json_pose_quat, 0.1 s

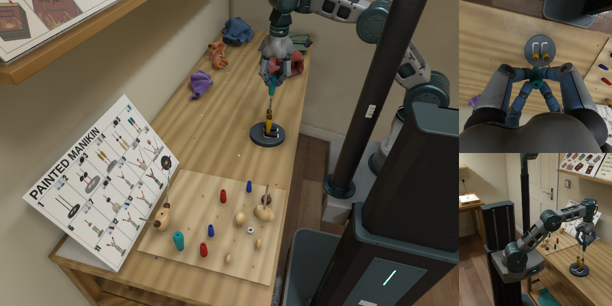R 267 418 239, 0 1 -100, -83 55 0, 22, tips 0 -19 158, 21 0 157, 0 22 158, -20 0 157. Base. Camera -670 307 758, 70 20 -68, 28 -96 0
{"arm": {"position": [0.267, 0.418, 0.239], "rotation": [0.003, -0.472, 0.882, 0.003], "gripper": 0.022, "thumb": [0.000, -0.019, 0.158], "index": [0.021, 0.000, 0.157], "middle": [0.000, 0.022, 0.158], "ring": [-0.020, 0.000, 0.157]}, "base": [0.000, 0.000, 0.000]}

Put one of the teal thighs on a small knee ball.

{"arm": {"position": [0.266, 0.417, 0.218], "rotation": [0.003, -0.472, 0.881, 0.004], "gripper": 0.007, "thumb": [0.000, -0.010, 0.154], "index": [0.009, 0.001, 0.151], "middle": [0.000, 0.008, 0.151], "ring": [-0.008, 0.001, 0.152]}}
